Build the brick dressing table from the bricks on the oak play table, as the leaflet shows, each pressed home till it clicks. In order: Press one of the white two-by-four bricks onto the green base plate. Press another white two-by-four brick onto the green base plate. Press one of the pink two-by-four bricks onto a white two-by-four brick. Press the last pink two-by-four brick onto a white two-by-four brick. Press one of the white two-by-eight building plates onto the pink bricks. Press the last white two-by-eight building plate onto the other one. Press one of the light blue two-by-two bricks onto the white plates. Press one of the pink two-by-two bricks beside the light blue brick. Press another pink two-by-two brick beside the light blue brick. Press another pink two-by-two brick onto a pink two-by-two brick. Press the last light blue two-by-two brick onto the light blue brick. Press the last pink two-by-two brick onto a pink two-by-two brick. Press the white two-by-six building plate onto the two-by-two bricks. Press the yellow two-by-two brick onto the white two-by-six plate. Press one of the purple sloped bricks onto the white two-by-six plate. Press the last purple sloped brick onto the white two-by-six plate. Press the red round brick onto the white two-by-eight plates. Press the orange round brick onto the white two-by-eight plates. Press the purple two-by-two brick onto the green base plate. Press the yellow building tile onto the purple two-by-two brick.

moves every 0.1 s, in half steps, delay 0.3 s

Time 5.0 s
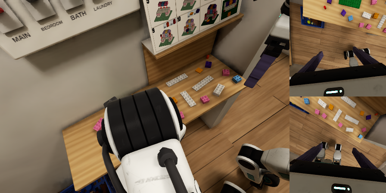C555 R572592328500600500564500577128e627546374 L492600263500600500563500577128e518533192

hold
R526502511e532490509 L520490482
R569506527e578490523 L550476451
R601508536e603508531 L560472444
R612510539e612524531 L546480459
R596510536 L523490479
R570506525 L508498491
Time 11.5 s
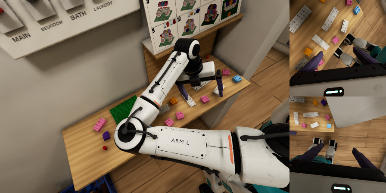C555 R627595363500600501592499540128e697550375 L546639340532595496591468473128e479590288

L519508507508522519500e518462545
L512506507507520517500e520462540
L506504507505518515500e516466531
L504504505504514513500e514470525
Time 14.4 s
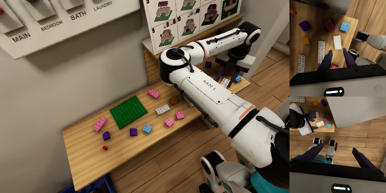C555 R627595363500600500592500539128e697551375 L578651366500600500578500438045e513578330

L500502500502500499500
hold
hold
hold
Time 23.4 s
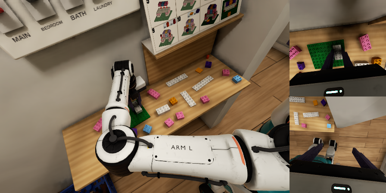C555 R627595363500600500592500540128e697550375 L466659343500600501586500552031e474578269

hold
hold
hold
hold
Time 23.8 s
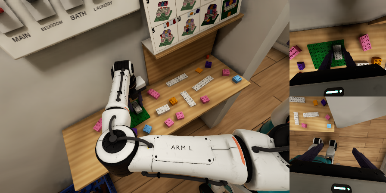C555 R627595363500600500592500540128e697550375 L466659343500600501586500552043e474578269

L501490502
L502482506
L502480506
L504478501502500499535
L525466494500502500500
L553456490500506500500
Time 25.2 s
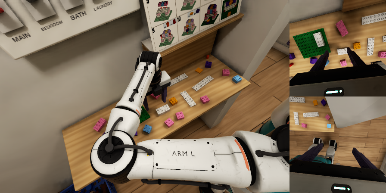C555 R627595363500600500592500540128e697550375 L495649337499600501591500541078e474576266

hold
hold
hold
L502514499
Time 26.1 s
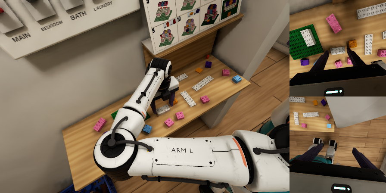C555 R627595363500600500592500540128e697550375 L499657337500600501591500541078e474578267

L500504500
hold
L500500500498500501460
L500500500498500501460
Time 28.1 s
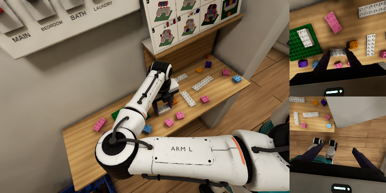C555 R627595363500600500592500540128e697550375 L499657337500600500592500539063e474578267

L426478491500558500500
L422486490500562500500
L420492491501562502500
L422498490501562502500e499492490
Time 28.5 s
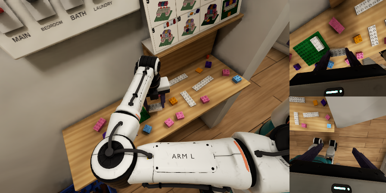C555 R627595363500600500592500540128e697550375 L486650335501600500600499505063e473576261

L422500492501564502500
L421502495501564502500
L422506490501564502500
L422512490501562502500
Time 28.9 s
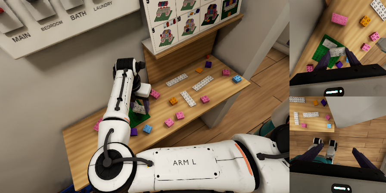C555 R627595363500600500592500540128e697550375 L468649333501600501591499458063e474575259

L426520489501560502500
L443526492501546502500
L465524496501528502500
L485514498501512502500
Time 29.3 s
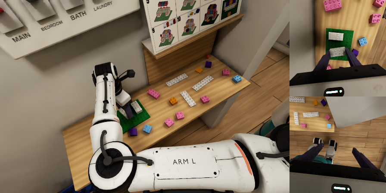C555 R627595363500600500592500540128e697550375 L451651331501600500562499421063e474576260

L496506499
hold
hold
hold
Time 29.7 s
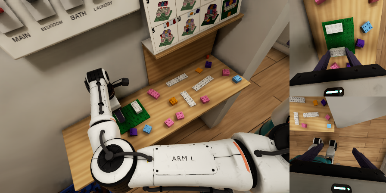C555 R627595363500600500592500540128e697550375 L446655330501600500551500414063e474577261

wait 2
L499504498
L497510497
L497512497
L500512500
hold
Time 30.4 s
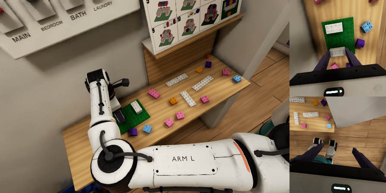C555 R627595363500600500592500540128e697550375 L446656330500600500551500414063e474577261

L500502500
hold
hold
hold
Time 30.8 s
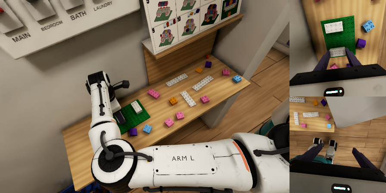C555 R627595363500600500592500540128e697550375 L446658330501600501551500414063e474578261

L500510500
L500518500
L500528500
L499536498498500501500
L499534498
hold
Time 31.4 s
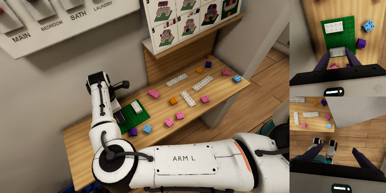C555 R628595363500600501592500540128e697550375 L446658330500600501551501414063e474578261

hold
L501516498
L502504499500500500514
L502502499500500500512
hold
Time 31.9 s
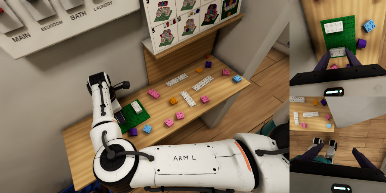C555 R628595363500600501592500540128e698550375 L446659330500600501551501414063e474578261

L500500500
hold
hold
L500500500
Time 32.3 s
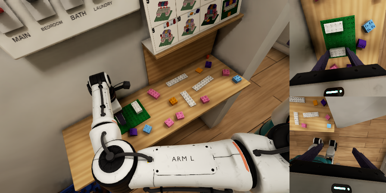C555 R627595363500600500592500540128e697550375 L446659330500600500551500414076e474578261

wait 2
L500490500
L500480500
L500478500
L496478499500498500471e498488501
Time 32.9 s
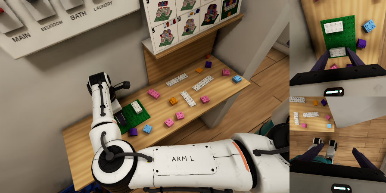C555 R627595363500600500592500540128e697550375 L446658330500600501551501414075e474578261

L479468492499488498500
L460460485499476498500
L439470479500464500500
L424486475499458502500
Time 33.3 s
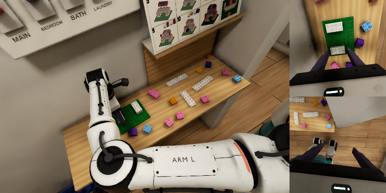C555 R627595363500600500592500540128e697550375 L444652329500600500555500416075e474576260

L419502474498454501500
L424512477498456501500
L449522484501468502500
L475526493501482502500
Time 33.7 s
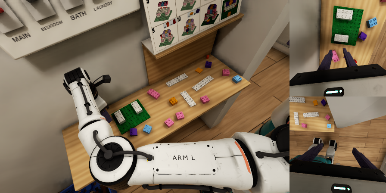C555 R627595363500600501592500540128e697550375 L426648323501600500580499440046e473576264

L491518497
hold
hold
hold
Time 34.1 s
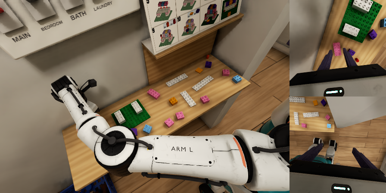C555 R627595363500600501592500540128e697550375 L421652321501600500587499450046e474577269

hold
L499512504
L498526507500498500500
L499532504
L500528500
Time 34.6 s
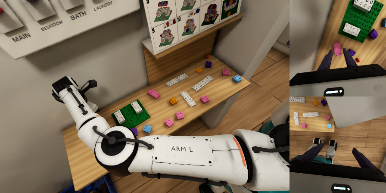C555 R627595363500600500592500540128e697550375 L421653322500600500587500450046e474578269

L501520498
L502512499
hold
hold
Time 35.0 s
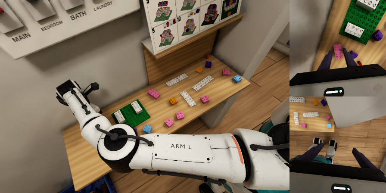C555 R627595363500600500592500540128e697550375 L421659322500600500587500451046e474580270

L500500500500500500460
L500500500500500500460
L500500500500500500460
L500500500500500500465
hold
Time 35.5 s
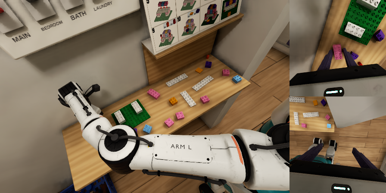C555 R627595363500600500592500540128e697550375 L421660322500600500587500451035e474580270

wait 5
L500486500
L502468499500498500500e498480492
L514458504500480500500
L530456510500462500500
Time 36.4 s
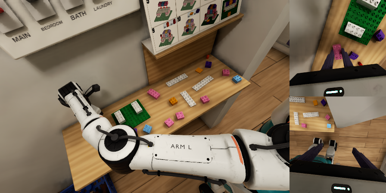C555 R627595363500600500592500540128e697550375 L421660322500600500587500451031e474580270

L543460512500448500500
L553470515500436500500
L556480519499432498500
L556488519499432498500
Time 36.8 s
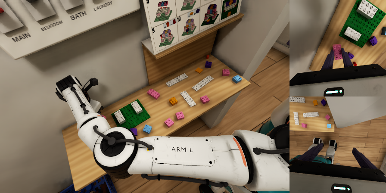C555 R627595363500600500592500540128e697550375 L426651323499600500595501469031e474576265

L556498521501430498500
L554506519501434498500
L540516515499450498500
L524522510499470498500
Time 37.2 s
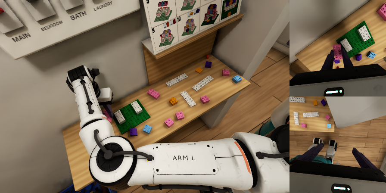C555 R627595363500600500592500540128e697550375 L438647327499600500598501520031e473575261

L512516505501486498500
L504504501502496499500e499494496
L500500500
hold
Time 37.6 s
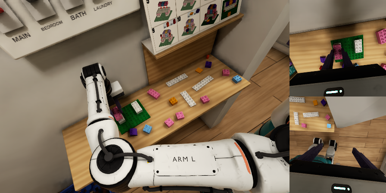C555 R627595363500600500592500540128e697550375 L446650330500600500586500551031e473576261

hold
hold
hold
L501504498
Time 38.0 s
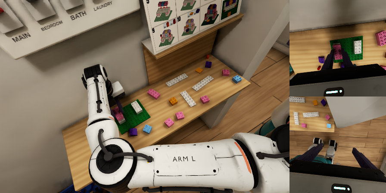C555 R627595363500600500592500540128e697550375 L446651331500600501586500551031e473575261

L501510496498500501500
L501512496
L500510500
hold
L500502500
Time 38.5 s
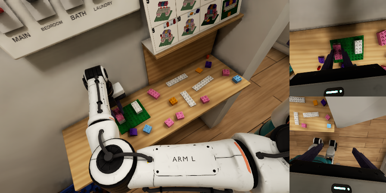C555 R627595363500600500592500540128e697550375 L446652330500600500586500551031e473576261

hold
hold
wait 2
L502502499499500498500
hold
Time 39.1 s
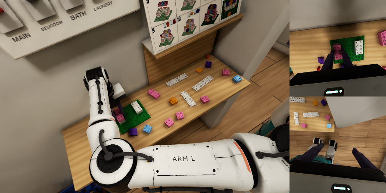C555 R627595363500600500592500540128e697550375 L446653330500600500586500551031e473576261

L502504499
hold
L500512500
L499522498
L499532498
L498542499499500498500
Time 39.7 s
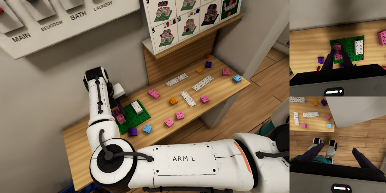C555 R627595363500600501592500540128e697550375 L446653330500600500586500551031e473576261

L498538499
hold
hold
hold
